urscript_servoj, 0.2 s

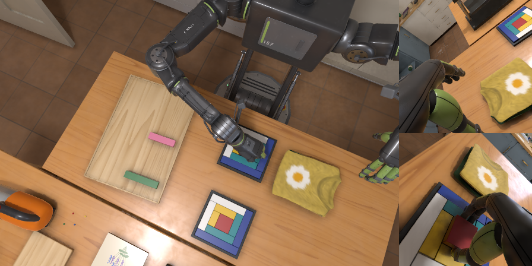R joints 83 25 -89 95 100 -53 -25, 437 44 37, 0 3 -100, 0 100 3, 47, tips 14 15 124, 24 77 125, 6 77 125, -10 43 56, -22 41 51. L joints 5 114 27 119 104 -74 39, 384 329 291, 0 0 -100, -100 0 0, 96, tips 15 12 123, 21 -106 124, 4 -106 125, -13 -107 122, -28 -104 102. Torso joints 371. Base. Camera 692 -32 1014, -24 -12 -96, -41 91 -1
servoj([1.4563, 0.4344, -1.5497, 1.6585, 1.7376, -0.9292, -0.4436]) # right
rq_move(130) # right
set_thumb([0.014, 0.015, 0.124]) # right
set_index([0.024, 0.077, 0.125]) # right
set_middle([0.006, 0.077, 0.125]) # right
set_ring([-0.010, 0.043, 0.056]) # right
set_little([-0.022, 0.041, 0.051]) # right
servoj([0.0787, 1.9885, 0.4698, 2.0749, 1.8202, -1.2883, 0.6791]) # left
rq_move(0) # left
set_thumb([0.015, 0.012, 0.123]) # left
set_index([0.021, -0.106, 0.124]) # left
set_middle([0.004, -0.106, 0.125]) # left
set_ring([-0.013, -0.107, 0.122]) # left
set_little([-0.028, -0.104, 0.102]) # left
set_torso([0.371])
set_base([0.000, 0.000, 0.0000])

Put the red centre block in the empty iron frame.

servoj([1.4528, 0.4361, -1.5500, 1.6588, 1.7373, -0.9262, -0.4461]) # right
rq_move(167) # right
set_thumb([0.014, 0.016, 0.124]) # right
set_ring([-0.010, 0.044, 0.055]) # right
set_little([-0.021, 0.041, 0.052]) # right
